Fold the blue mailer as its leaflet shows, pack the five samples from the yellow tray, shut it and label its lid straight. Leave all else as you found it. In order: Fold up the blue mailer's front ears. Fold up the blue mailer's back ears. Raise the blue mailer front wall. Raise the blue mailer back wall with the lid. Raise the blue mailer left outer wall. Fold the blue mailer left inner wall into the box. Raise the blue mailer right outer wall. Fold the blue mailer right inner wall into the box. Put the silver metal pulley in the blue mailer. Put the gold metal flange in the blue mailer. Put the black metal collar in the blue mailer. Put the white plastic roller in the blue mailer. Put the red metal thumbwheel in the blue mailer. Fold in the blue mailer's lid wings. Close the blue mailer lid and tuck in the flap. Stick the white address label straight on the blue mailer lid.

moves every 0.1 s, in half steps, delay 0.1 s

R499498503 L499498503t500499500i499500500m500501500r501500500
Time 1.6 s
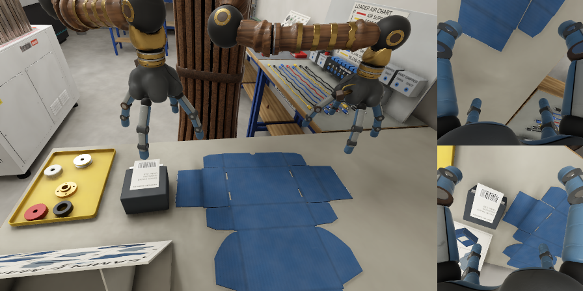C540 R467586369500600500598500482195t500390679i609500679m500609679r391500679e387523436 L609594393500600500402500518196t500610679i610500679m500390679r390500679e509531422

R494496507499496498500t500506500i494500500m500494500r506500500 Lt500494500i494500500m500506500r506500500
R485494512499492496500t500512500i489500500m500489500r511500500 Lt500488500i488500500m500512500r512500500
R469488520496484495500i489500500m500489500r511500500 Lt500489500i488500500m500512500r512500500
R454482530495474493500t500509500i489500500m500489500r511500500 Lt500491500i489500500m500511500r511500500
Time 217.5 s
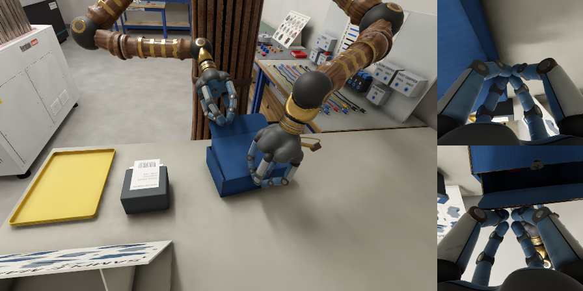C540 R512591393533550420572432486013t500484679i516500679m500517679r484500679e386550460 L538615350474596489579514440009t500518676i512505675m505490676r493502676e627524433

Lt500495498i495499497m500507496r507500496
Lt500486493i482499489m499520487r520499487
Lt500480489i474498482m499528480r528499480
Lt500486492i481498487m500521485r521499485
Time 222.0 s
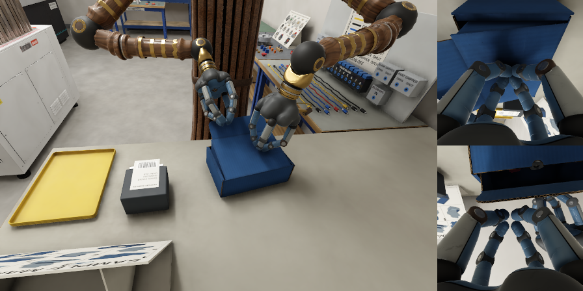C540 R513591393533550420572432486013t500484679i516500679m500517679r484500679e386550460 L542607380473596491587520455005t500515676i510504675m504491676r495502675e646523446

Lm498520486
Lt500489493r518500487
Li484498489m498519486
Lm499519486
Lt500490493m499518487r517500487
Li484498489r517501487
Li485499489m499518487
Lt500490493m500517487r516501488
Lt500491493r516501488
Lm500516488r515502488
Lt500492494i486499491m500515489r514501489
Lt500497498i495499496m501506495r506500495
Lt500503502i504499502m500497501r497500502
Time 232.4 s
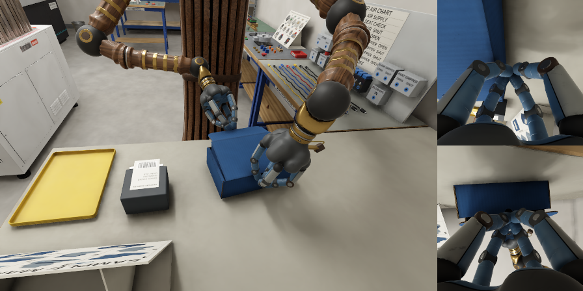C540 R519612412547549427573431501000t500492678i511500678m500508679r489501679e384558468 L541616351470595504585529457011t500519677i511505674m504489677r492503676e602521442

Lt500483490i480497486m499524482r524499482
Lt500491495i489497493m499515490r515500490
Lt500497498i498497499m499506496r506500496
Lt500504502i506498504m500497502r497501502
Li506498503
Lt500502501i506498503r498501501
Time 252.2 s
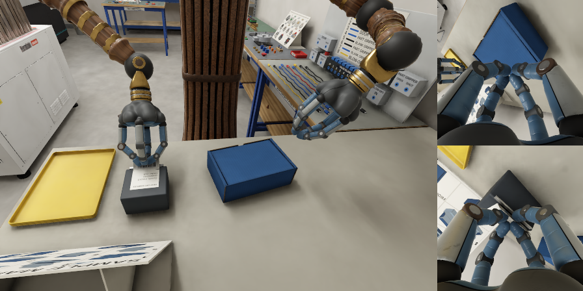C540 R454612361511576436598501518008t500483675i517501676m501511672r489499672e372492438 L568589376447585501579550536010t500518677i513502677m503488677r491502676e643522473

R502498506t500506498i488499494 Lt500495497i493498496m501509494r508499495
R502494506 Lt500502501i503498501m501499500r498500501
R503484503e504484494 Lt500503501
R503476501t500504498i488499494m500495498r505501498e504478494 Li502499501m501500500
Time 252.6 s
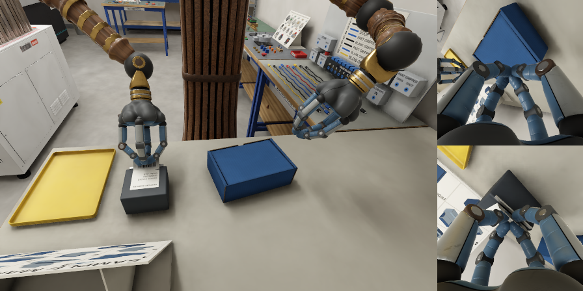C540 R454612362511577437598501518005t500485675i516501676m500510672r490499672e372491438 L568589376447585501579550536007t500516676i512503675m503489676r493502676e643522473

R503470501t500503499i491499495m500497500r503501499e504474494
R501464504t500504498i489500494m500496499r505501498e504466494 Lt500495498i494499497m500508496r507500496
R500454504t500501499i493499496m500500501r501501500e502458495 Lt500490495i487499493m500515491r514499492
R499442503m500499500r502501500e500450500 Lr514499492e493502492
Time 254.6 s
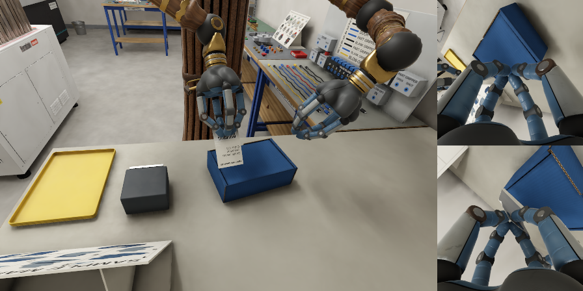C540 R515586369520577439595500532005t500486676i516501677m500510674r489499674e413476417 L568589376447585501579550536010t500517677i514502676m505488677r493501676e643523473

R564498510500496500500 Lt500499499i497498499m500504498r503500498
R537496507 Lt500502501i503498501m500499500r498500501
R514496503499498498500 Lt500502501
hold
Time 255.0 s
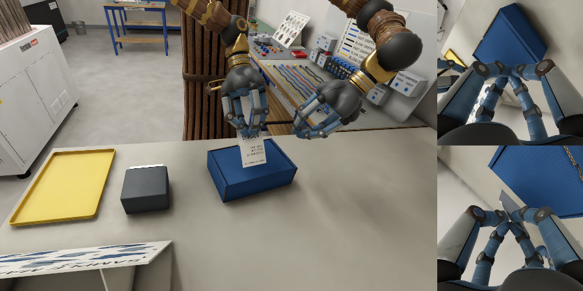C540 R531586371522577440594501535005t500486676i516501677m500510674r489499674e425478414 L568589376447584501579550536009t500516677i512503676m505488677r494501676e644523473

R496498501 Lt500498499i497499499m500505498r503501498
Lt500493496i490499495m500511494r510501494
Lt500491495i487499493m500515491r513501492
Lt500495498i492498496m500509495r508500496
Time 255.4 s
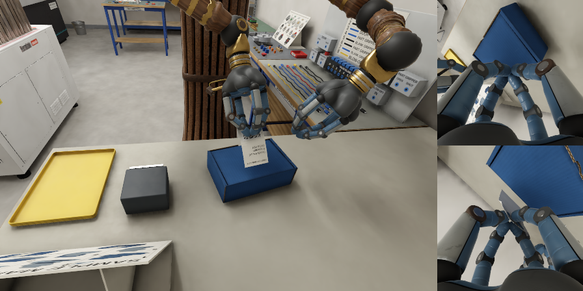C540 R531586371523577440594500535005t500486676i516501677m500510674r489499674e425479414 L568589376447585501579550535008t500516677i512503676m505488677r494501676e644523473

R497498503 Lt500502501i502498501m500499500r498500501
R495498504
R494498502
hold
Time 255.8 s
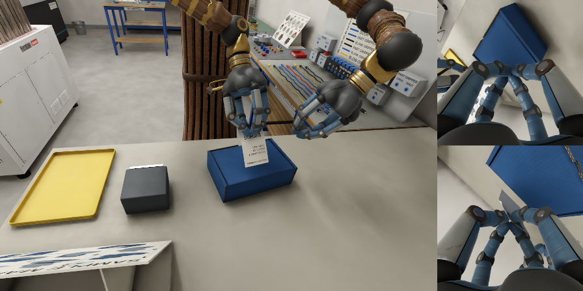C540 R531586371523577440594500535005t500486676i516501677m500510674r489499674e425479414 L568589376447585501579550536011t500517677i513502676m505487677r493501676e644523473

Lt500495498i494499497m500508496r507501497
Lt500491495i488499493m500515492r513501492
Lt500491495i487499493m500515492
Lt500496498i495498497m500507496r505500496
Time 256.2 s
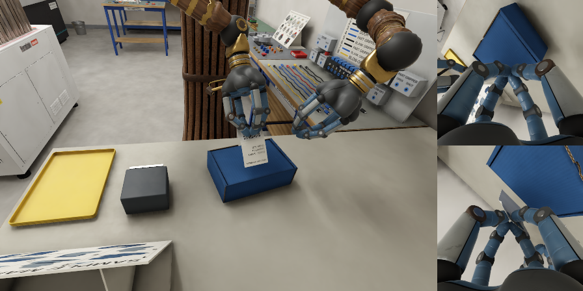C540 R531586371523577440594500535005t500486676i516501677m500510674r489499674e425479414 L568589376447585501579550536008t500516677i512503676m505489676r495501676e644523473

Lt500502501i503498501m500499500r498500501
Lr498500501
hold
R497500503 Lt500499500i499499500m500503499r501500500
R497504503 Lt500494497i492499496m500509495r507500495
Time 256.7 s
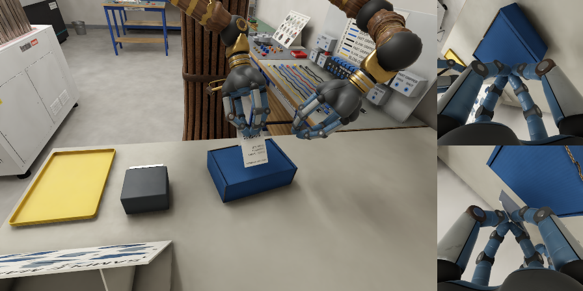C540 R531586371523577440594500535005t500486676i516501677m500510674r489499674e425479414 L568589376447585501579550536011t500517677i514502676m505487677r493501676e644523473

R497512503 Lt500490494i486499492m500515491r513501491
R495522504500498500500 Lt500492496i489499494m500513493r511501493
R493530505500496500500 L494500500t500500499i499498500m500503499r501501500
R491532504e502522499 L488504496t500502501i503498502m500499501r498500502e488502492
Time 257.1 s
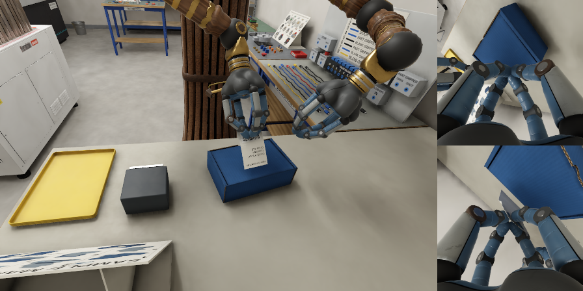C540 R531589371523577440593500536005t500486676i516501677m500510674r489499674e425481414 L568589376447585501579550536006t500515676i511503675m505489676r495501675e644523473

R491532505500498500500 L476510492t500502501r498500501e480502480
R492530514 L462520484500498500500e469506469
R490532523 L449528479t500496498i496499497m500506496r504500497e461512464
R488530524 L446530476t500492495i489499493m501513492r511500493e455514461
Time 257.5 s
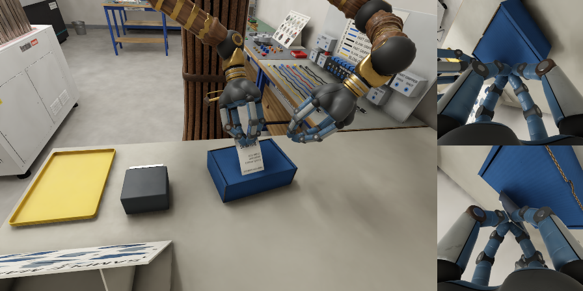C540 R529597372524577441593500538005t500486676i516501677m500510674r489499674e425486414 L563592373446584501579550536011t500518678i514502677m505487677r493501676e640524470

R490530523 L443530474499498498500t500490495i487499492m501515491r513499492e454512462
R491530521 L444530476t500496498i494498497m501507496r506500497e452514465
R491530521 L445532480498496501500t500502502i502498502m500499501r498500502e453516466
R492530518 L447532484t500502501
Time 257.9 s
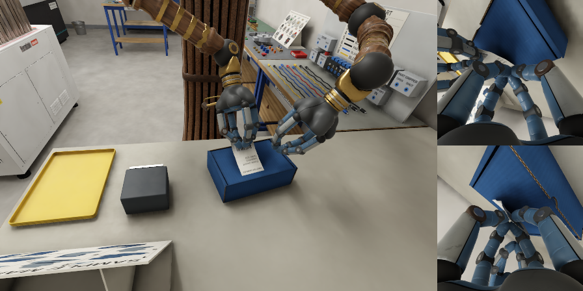C540 R528604377524577441593500538005t500486676i516501677m500510674r489499674e424492415 L551599367447585501579549537006t500515676i512503675m505489676r495500675e631526462

R494524513m500498499r503501499 L451532489r498500501
Rt500497500i499499498m500504501r497501501 L457534495t500499499i499499499m500503498r501500499
R498500501t500489503i508499501m500513504r487501504 L467534498t500494497i492499495m500509494r508500495
R499494498t500486503i512499502m500517505r483501504 L483534500t500490494i487499491m500515490r513501491
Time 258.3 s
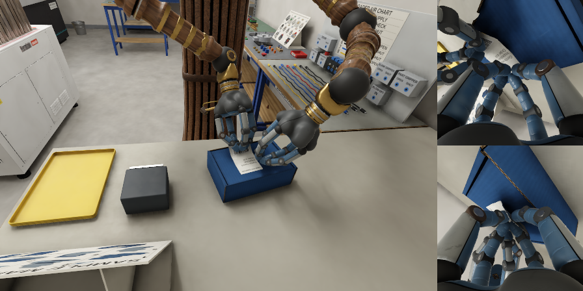C540 R527609379524577441593500538005t500486676i516501677m500511674r489499675e423496415 L541607364446584500578550538011t500517677i513502677m505487678r493500677e623530458

R499494498i513499502m501516504 L493526503t500492496i490498494m500512493r511501493
R500494500i511498502 L497514503t500499499i496499498m500506497r504501497
R500496500i508498501m500503501 Lt500499499i494499497m500509495r506501496
Rm500501500 Lt500498499i492500496m500511494r508501495
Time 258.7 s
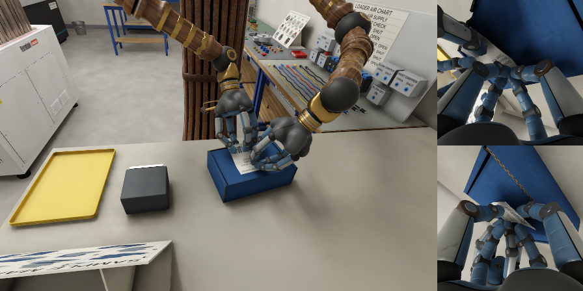C540 R527608379524577440593500538036t500472679i528501679m500528679r473500679e424496415 L539611364446584499578550538005t500512674i512502675m506488676r495499675e621533458

R495498504 Lt500497498i489500493m500513491r511501493
R491496516 Lr510501493
R487496528i502498501 Li490500494m500513492
R486496535 Lt500498499r509501494
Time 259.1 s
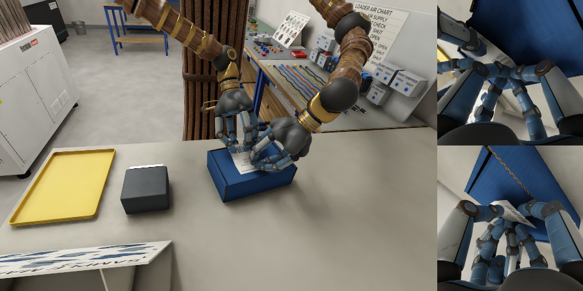C540 R527607379524577440593500537037t500472679i531501679m500528679r472500679e423496415 L539612364446584499578550538004t500512673i511502675m506488676r495498674e620533458

R484496536i501498500 L503502501t500499499i491500494r509501494
R485496534e494498500 L504490500t500500499i493500495m500511493r507501495e496490491
R490492525505500502500i499500499e494492500 L511476502t500499498i491500494m500513492r509500494e506482493
R497478508521500509500i498500499e487484501 L524462508t500501500i497499498m500506496r503499498
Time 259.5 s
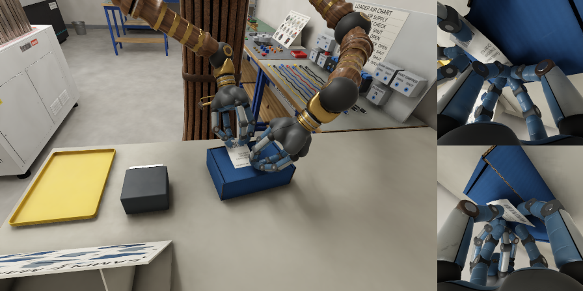C540 R523607386524577441593500537037t500472679i531499680m500528679r472500679e420496416 L539611364446584499578550538006t500514674i511503675m506488676r495499674e621532457

R502468495536500516500e489482500 L534456515t500505503i504498503m499499502r495499503
R509474479543500518500i498500499e502500499 L545454523m499499501
R517490466545500517500e521524499 L556456530
R519502459545500517500i498501500e542538497 L562458534t500498499i497499498m500506497r504500498
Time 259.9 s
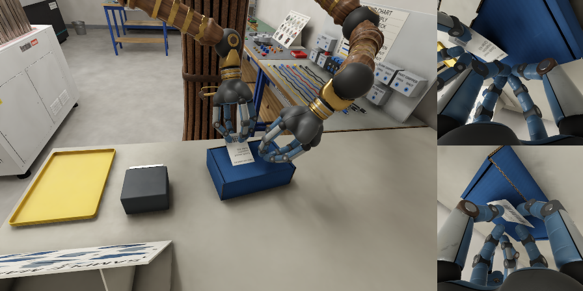C540 R523603385516590459593501538037t500472679i530499679m500528679r472500679e419494416 L546603366446584499578550538012t500518676i514503676m506487677r492499676e629528461

R518508457542500516500e564530493 L565458537t500492496i490499493m500512493r512500493
R517514461540500515500 L566456539502502499500t500490495i487499492m501514491r515501491
R512522474530500512500 L566450545m500512492
R505532490520500507500 L567446552t500499500i498498499m500504498r503500498e547478546
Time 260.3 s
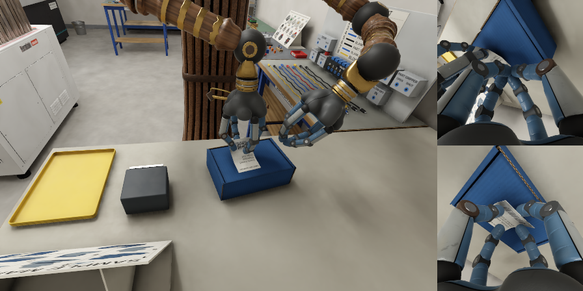C540 R527605377503599490593500538037t500472679i528500679m500529679r472500679e431500415 L561594374447585499578550538006t500515675i512503675m507489676r495499675e640525471

R499534498 L559444559t500504502i504498502m499498501r497500502e546476549
R496530501502500499500 L548446559i504499502e539482547
R494518502 L533458547e527486532
R496514506 L520474529t500496499i495499498m499506497r505500497
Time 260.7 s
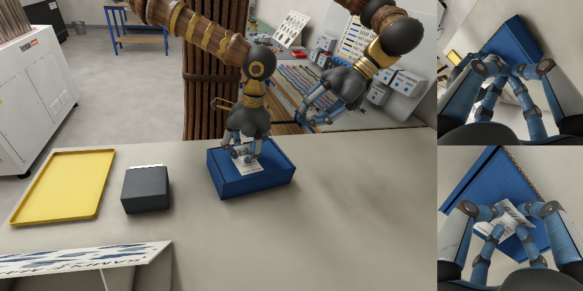C540 R528611375500600500593500538035t500473678i529500679m498528678r472500679e438505415 L574582386447585499578550537011t500517676i514503676m507487677r493499676e652521484

R497512503t500498501m503501501 L507488512t500491496i488499493m500513492r512500492
Lt500491496i487499493m500514492r513500492
Lt500495498i493498496m500509495r508500495
Rt500497502m503501501r497500502 Lt500502501i503498501m499499501r499500501
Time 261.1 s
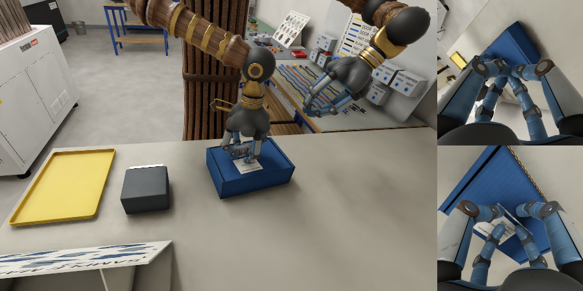C540 R528612375500600500593500538035t500473678i528500679m499528678r474500678e438505415 L577579390447585499578550537005t500514676i512504675m507489675r495499675e654519487

R497510503500500500500 Lt500503502i504499502m499498502r497500502
Rr496500502 Lt500503501m499498501
Rt500496502m503502502 L496498501t500499500i499499500m499503499r502500499
Rm504502502r495500503 L494498502t500494496i491499495m499510493r509500494
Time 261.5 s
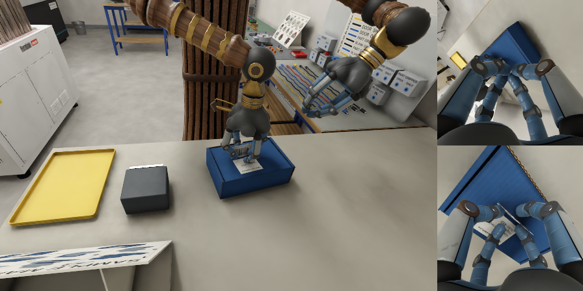C540 R528612375500600500593500538035t500473678i528500679m499527678r474500678e438505415 L577579390447585500578550537011t500517677i515503676m506487677r493499677e654519487

Lt500491495i486498492m499514491r514500491
hold
R494510502t500496502r494501503 Lt500499500i497498499m500504498r503500498
Rm504504501 L498498501t500503502i503498502m500498501r497500502
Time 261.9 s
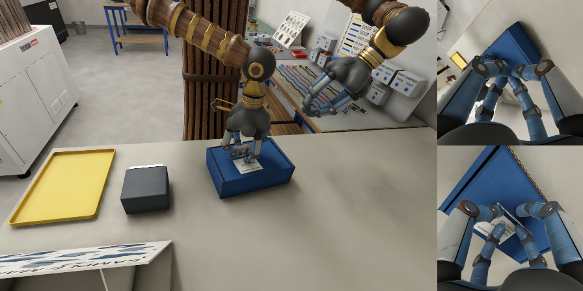C540 R529612375500600500593500538035t500473679i528500679m499527679r474499678e438505415 L576579390447585500578550537005t500514676i512503675m506489675r495500675e654519487

Rr493501503
hold
Rt500495502r492501503 Lt500499499i498499499m500503499r502500499
Lt500494496i491499495m500510494r510500494
Rm504504501r491501503 Lt500491495i487499492m500514491r514500491
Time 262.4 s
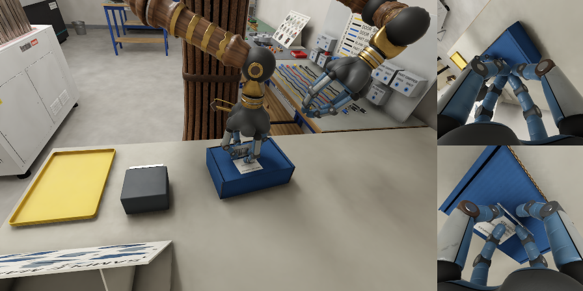C540 R528612375500600500593500538035t500473679i528500679m500528679r474500678e438505415 L576579390447585500578550537010t500516677i514503676m506487677r493500676e654519487

Rt500494502 Lt500493496i490499494m500512493r511500493
Lt500500501i500498501m500502500r501500500
Rm505504502r491500504 Lt500503502i503499502m499498502r498501502
Rr490500504 Lm499499501r498501501
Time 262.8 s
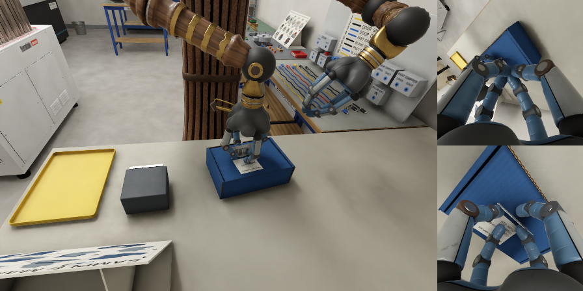C540 R528612375500600499593500538036t500472678i528500679m500528678r473500678e438505415 L577579390447585500578550537008t500515677i513503676m507488676r494499676e654519487

Rt500494503 Lt500501500
Lt500497498i496499498m500505497r505500497
Rr490500504 Lt500492496i489499494m500512493r511500493
Lt500491495i487498492m500514491r514500491
Rr490500504 Lt500496498i494498497m500507496r506500496
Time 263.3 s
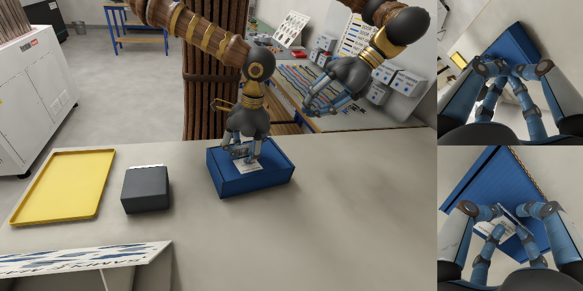C540 R528612375500600499593500538037t500472679i528500679m500528679r472500678e438505415 L577579390447585500578550537006t500515676i512503675m506489676r495500675e654519487

Lt500502501i503498501m500499500r498501501
Lm500499501
Lt500502501i502499501
Lt500499500i499499500m500502499r501501500
Lt500494497i492499496m500509495r508501496
Rr490499505 Lt500490495i486499492m500515491r514501492
hold
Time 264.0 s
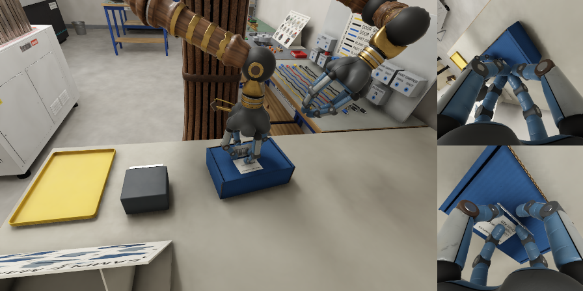C540 R528612375500600499593500538037t500472679i528500679m500528679r472500678e438505415 L576579390447585500578550537009t500516677i513503676m506487677r494500676e654519487

Rm505504502 Lt500498499i497498498m500505497r504501498
Rt500494502m505504502 Lt500502501i503498501m500499501r498501501
R495508504t500495502 Lt500502501m499499501r498500501
R495500504
R495488504 Lt500499499i498499499m499503498r501500499
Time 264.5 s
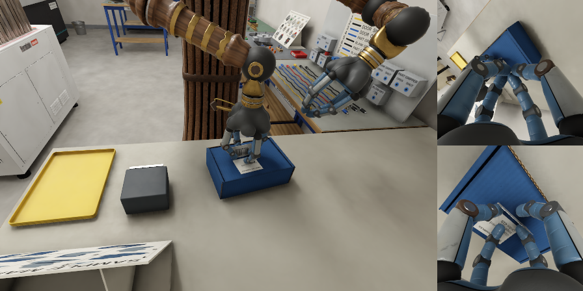C540 R528612375500600499593500538040t500469680i528500679m500529680r472500679e438505415 L577579390447585500578550537010t500517678i514503676m506487678r494500677e654519487

R497468503t500499500 Lt500494497i491499496m500510494r508501495
R499454503500496500500t500504498m503500499r499500499e502476495 Lt500490494i486499492m500514490r513501491
R498450501500490500500t500505498m497497499r507500497e506470493 Lt500493496i490499495m500511493r510500494
R500462496501478502500m496497498r508501496 Lt500501500i501498501m500501500r501500500
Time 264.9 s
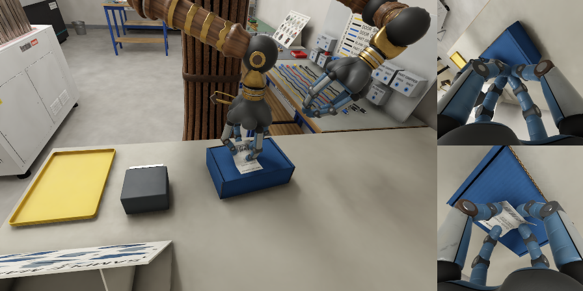C540 R528605375500600500592500540043t500469680i528500679m504531680r464499682e436502414 L576579389447585500578550537006t500514676i512503675m506489676r495500675e654519487

R505480485500462500500 Lt500502501i503498502m500499501r498500501
R509494479500448500500 Lt500502501
R509498477500442500500m499499500r502500499
R507498478500442500500e530502499 Lt500496498i495499497m500506496r505500497
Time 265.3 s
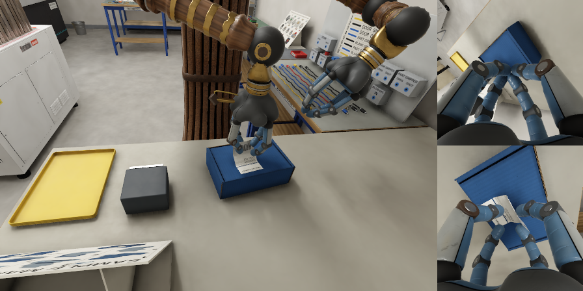C540 R530601371500600500575500567038t500471679i528500679m501529679r471500679e439499414 L577579389447585500578550537011t500517678i514502677m506487677r494500676e654519487

R507498480500442500500e530502501 Lt500492495i489499493m500513492r512500493
R505496485500452500500e526502501 Lt500490495i487499492m500514491r513500492
R500498494497476499500 Lt500497499i496498498m500506497r505500498
R497498499497494499500 Lt500502501i502498501m500499501r498500501
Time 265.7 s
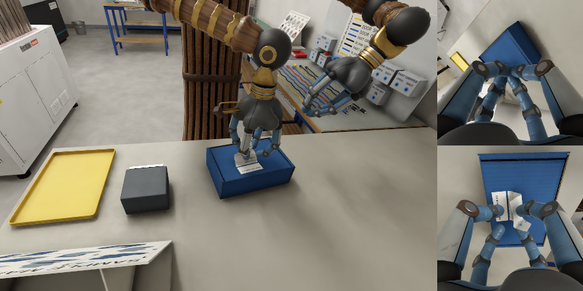C540 R532601367500600501544500590037t500472679i528500679m500528679r472500679e443499414 L577579390447585500578550537006t500514676i512503675m507489676r496499675e654519487

Lr498501501
Li502499501
Lt500498499i498499499m500504498r502501499
Lt500493497i491499495m500511494r509501495
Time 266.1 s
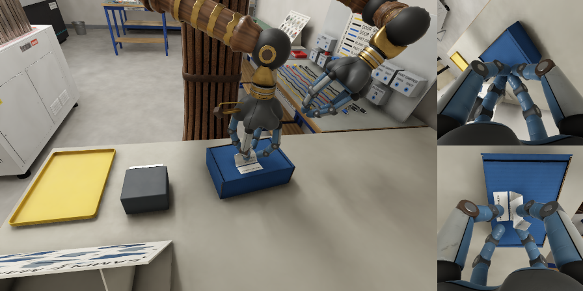C540 R532601367500600500544500590037t500472679i528500679m500528679r472500679e443498414 L576579389447585500578550537011t500517677i514503676m507487677r494500676e654519487

R499498503 Lt500490495i487499493m500515491r513501492
Lt500493496i491498495m500511493r510501494
Lt500501500i500498500m500501499r500501500
R497498503500502500500 Lt500502501i503498502m499499501r498501501
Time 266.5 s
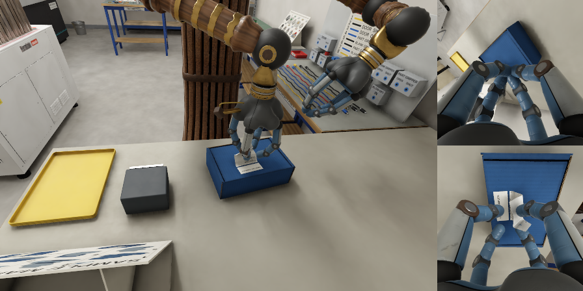C540 R532601367500600500544500590037t500472679i528500679m500528679r472500679e443498414 L577579389447585500578550537006t500514677i512503675m507489676r496500675e654519487

R496500506500508500500 Lt500502501i502498501
R495500510500518500500
R491500516500534500500 Lt500498498i497499498m500505497r503501498
R489500521500546500500 Lt500493496i490499494m500512493r510501494
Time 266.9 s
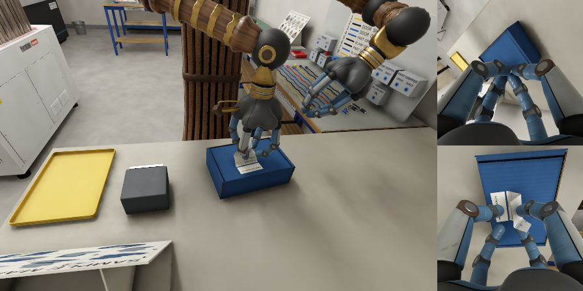C540 R532601368500600500553500585037t500472679i528500679m500528679r472500679e442499414 L577579389447585500578550537011t500517678i514502677m506486678r494500676e654519487

R488500524500554500500e492504501 Lt500490494i487499492m500515490r513500491
R488500524500556500500e492502501 Lt500494497i492498496m500509494r508500495
R488500526500554500500e490504502 Lt500502501i502498501m500499500r498500501
R489502528500550500500e488506502
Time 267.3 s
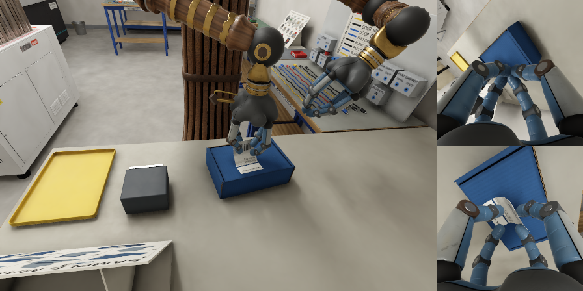C540 R529601373500600500582500557037t500472679i528500679m500528679r472500679e439499414 L576579389447585500578550537007t500515676i512503675m506489676r496500675e654519487

R487502533500540500500e485504501 Li502499501
R483502541502526499500e479502501 Li501499501
R482502548502512499500 Lt500495498i494499497m500508496r506501497
R484504547500504500500 Lt500490495i487499493m500515492r513501492
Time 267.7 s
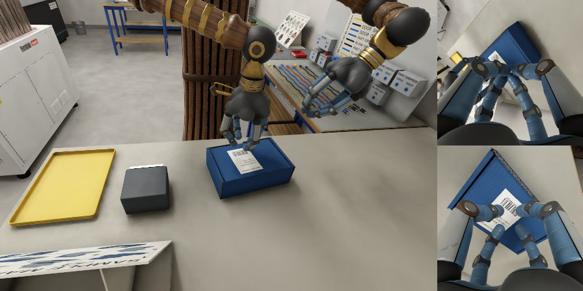C540 R527602380500600500594500533037t500472679i528500679m500528679r472500679e433499414 L577579389447585500578550537011t500517677i514502677m506486677r494500676e654519487

R490502530 Li487499492m500515491
R495500510 Lt500495497i493498496m500509495r507501495
Lt500502501i502498501m500499501r498500501
hold
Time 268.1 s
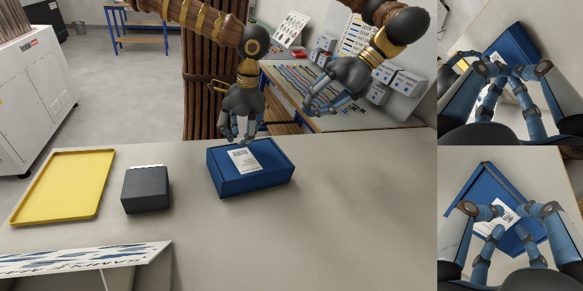C540 R525603385500600499595500532037t500472679i528500679m500528679r472500679e430499415 L576579390447585500578550537006t500515677i512503675m506489676r496500675e654519487

hold
hold
Lt500495497i494499496m500508495r506501496
Lt500491495i488499493m500514491r513501492
Lt500491495i487499493m500515491r513501492
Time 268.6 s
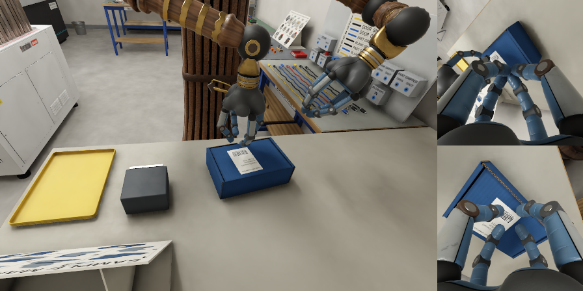C540 R525603385500600500595500532037t500472679i528500679m500528679r472500679e430499415 L576579389447585500578550537008t500516677i513503676m506488677r495500676e654519487

Rt500499500i502500500m500502500r499500500 Lt500497498i495498498m500507496r506501497
R499500496500494500500t500493500i507500500m500507500r493500500 Lt500502501i502498502m500499501r498501502
R502500489500484500500i508500500m500508500 Lr498500501
R507502478500468500500i506500500m500506500 Li502498501
R511506466500454500500e533504498 Lt500499499i500499499m499502498r501500499
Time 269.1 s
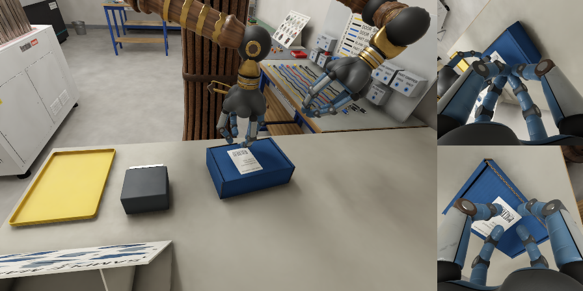C540 R525603384500600500593500538047t500466679i533500679m500533679r467500678e431499415 L576579389447585500578550537011t500517677i513503677m507487677r494500677e654519487

R513508456500446500500e538502498 Lt500494497i493499495m500509494r508501495
R516506453499444498500r499500500e542508499 Lt500490495i487499492m500515491r513501492
R515506454499444498500e543514501 Lt500492496i490498494m500512493r511501493
R513508456497444499500e543514501 Lt500500499i499498500m500503499r501501500
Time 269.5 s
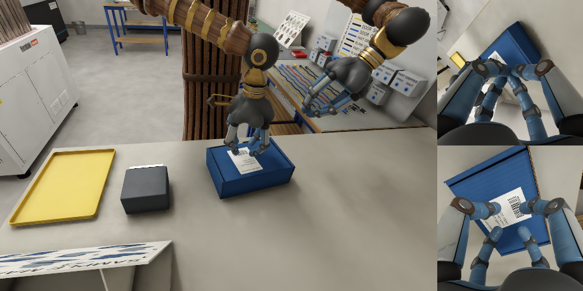C540 R529605375500600501571500570051t500465679i536500679m500536679r465500679e438500414 L577579389447585500578550537007t500515677i512503675m507488676r496500675e654519487

R508518469497458499500e537516501 Lt500502501i502498502m499499501r498501502
R503528484498476501500e530526506 Lt500502501r498500501
R500530494498490501500e524526506
R498530501e517524506 Lt500496498i496499498m500506497r504501497
